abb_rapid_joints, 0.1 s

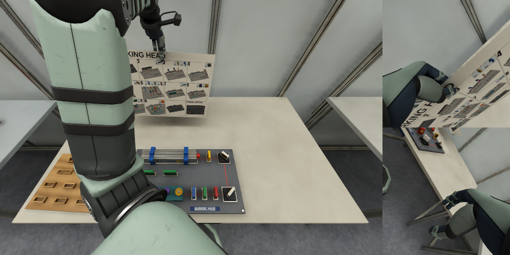R joints 149 36 -66 97 -69 -42 -80, 322 -483 183, 0 0 -100, 57 82 0, 51, tips 12 8 104, 20 71 105, 5 71 105, -8 34 56. L joints 160 7 -44 83 -11 -50 14, 464 499 393, -14 -14 -98, -69 -70 19, 0, tips 12 -32 104, 19 -41 105, 5 -42 103, -9 -36 47. Torso joints 777. Base. Head 40 52. Camera 111 50 654, 47 40 -79, 64 -76 0
T_ROB_R: MoveAbsJ [148.7,35.9,-66.4,96.6,-68.9,-41.9,-80.3], vmax, fine, tool0;
T_ROB_R: g_MoveTo 50.6;
T_ROB_R: Set_thumb [12.3,7.6,104.4];
T_ROB_R: Set_index [20.1,70.8,105.3];
T_ROB_R: Set_middle [5.0,70.9,105.3];
T_ROB_R: Set_ring [-8.2,33.9,55.6];
T_ROB_L: MoveAbsJ [159.7,7.2,-43.5,83.1,-11.4,-50.4,14.4], vmax, fine, tool0;
T_ROB_L: g_MoveTo 0.0;
T_ROB_L: Set_thumb [12.0,-32.1,103.7];
T_ROB_L: Set_index [19.4,-41.1,105.1];
T_ROB_L: Set_middle [5.1,-42.1,103.4];
T_ROB_L: Set_ring [-8.6,-35.9,46.8];
Set_torso [776.9];
Set_base [0.0,0.0,0.0];
Set_head [40.1,51.6];

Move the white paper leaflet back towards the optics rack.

T_ROB_R: MoveAbsJ [148.7,36.3,-66.2,96.2,-68.9,-42.0,-80.1], vmax, fine, tool0;
T_ROB_R: g_MoveTo 51.1;
T_ROB_R: Set_thumb [12.4,6.8,104.5];
T_ROB_R: Set_index [20.2,70.9,105.3];
T_ROB_R: Set_middle [5.0,71.1,105.3];
T_ROB_R: Set_ring [-8.2,33.8,55.7];
T_ROB_L: MoveAbsJ [159.7,7.0,-43.4,83.1,-11.3,-50.6,14.6], vmax, fine, tool0;
T_ROB_L: Set_thumb [16.6,-61.5,87.6];
T_ROB_L: Set_index [14.8,-24.6,96.2];
T_ROB_L: Set_middle [3.5,-29.3,96.1];
T_ROB_L: Set_ring [-8.6,-35.6,47.6];
Set_base [-35.5,40.1,3.3];
